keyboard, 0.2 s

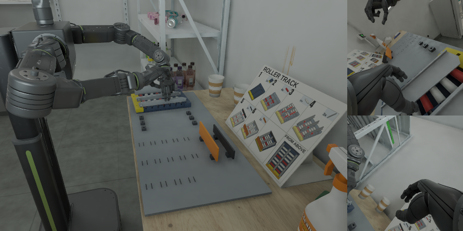R -37 316 890, 61 64 47, 51 -77 39, 26, tips 13 20 104, 20 59 105, 5 59 105, -8 34 55, -18 33 50. L -43 476 1123, 1 100 -6, -29 6 95, 59, tips 13 -4 105, 20 -75 106, 5 -75 105, -9 -34 56, -18 -33 50. Base. Camera 541, 0 46 89, 100 0 0

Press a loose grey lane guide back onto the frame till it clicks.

L> f9 x1
